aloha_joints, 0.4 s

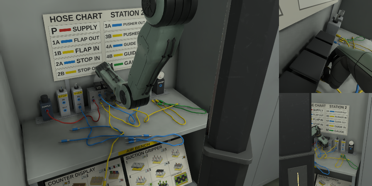R joints 44 23 70 -24 -81 101, 477 -475 39, 35 -3 -93, -70 -67 -24, 0, tips 20 45 127, 24 69 130, 8 54 76, -13 52 67. Torso joints 761. Base. Camera -57 642 733, 28 -84 -46, -95 -32 0
[0.760, 0.408, 1.213, -0.425, -1.420, 1.758, 0.00, 0.020, 0.045, 0.127, 0.024, 0.069, 0.130, 0.008, 0.054, 0.076, -0.013, 0.052, 0.067, 0.761, 0.000, 0.000, 0.000]

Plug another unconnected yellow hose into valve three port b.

[0.759, 0.408, 1.218, -0.424, -1.412, 1.754, 0.00, 0.026, 0.067, 0.112, 0.030, 0.046, 0.113, 0.008, 0.054, 0.076, -0.013, 0.052, 0.067, 0.761, 0.000, 0.000, 0.000]
